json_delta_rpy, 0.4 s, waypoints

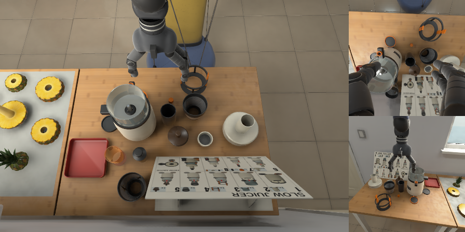R 683 -75 271, 8 0 -100, 1 100 1, 133, tips 0 -78 177, 15 77 179, -15 78 179. Base. Camera 1046 -14 855, -35 -2 -94, -1 100 -2

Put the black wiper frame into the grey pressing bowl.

{"arm": {"position": {"x": -89.6, "y": 110.6, "z": -90.9}, "rotation": {"roll": 1.4, "pitch": -5.6, "yaw": -9.1}, "grip": 0.86, "thumb": {"thumb_x": 0.0, "thumb_y": 0.5, "thumb_z": -0.9}, "index": {"index_x": 0.0, "index_y": -0.8, "index_z": -0.3}, "middle": {"middle_x": 0.0, "middle_y": -1.9, "middle_z": -1.3}}, "base": {"forward": -0.1, "left": 0.0, "turn_left": 0.0}}
